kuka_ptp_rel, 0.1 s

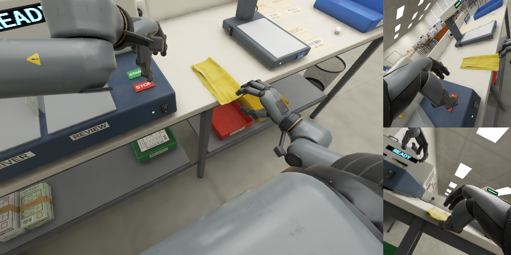R joints -59 53 8 134 49 27 3, 395 -367 826, 81 26 -53, 55 -1 83, 40, tips 17 17 124, 26 74 125, 6 74 125, -15 74 121. L joints 105 49 -86 124 59 -53 75, 485 -132 991, 13 -12 -98, -75 64 -17, 64, tips 17 -7 123, 27 -87 125, 6 -87 125, -13 -40 67. Torso joints 530. Head -28 56. Camera 113 -33 1273, 50 -26 -83, -47 -88 0

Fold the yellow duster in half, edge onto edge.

R: PTP_REL {A1 0.73, A2 -0.01, A3 -1.12, A4 -1.19, A5 -1.30, A6 1.38, A7 0.77}
R: GRIP(38.7)
R: SET_thumb({thumb_x 0.0, thumb_y 2.1, thumb_z 0.0})
R: SET_index({index_x -0.1, index_y 1.4, index_z 0.0})
L: PTP_REL {A1 -0.20, A2 0.06, A3 -0.12, A4 0.20, A5 -0.44, A6 0.03, A7 0.23}
SET_torso({t1 1.9})
